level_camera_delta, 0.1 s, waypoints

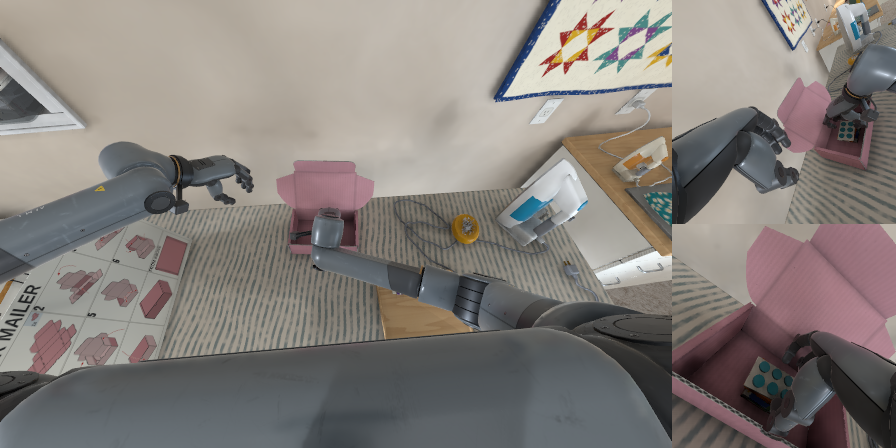R -32 710 398, 1 100 0, 3 0 100, 34, tips 17 12 112, 27 81 113, 6 44 68, -13 41 61. L -241 483 378, 10 99 11, -66 14 -74, 32, tips 17 -22 124, 26 -71 124, 6 -71 125, -15 -71 121. Base. Head -5 59. Camera 1661, 0 86 51, 100 0 0

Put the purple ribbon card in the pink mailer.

R500465500500499500505t501496505i500503504m500500505r500499505 L500500500500502500499t500500500i500499500m500500499r500501500 B500500500 E500499
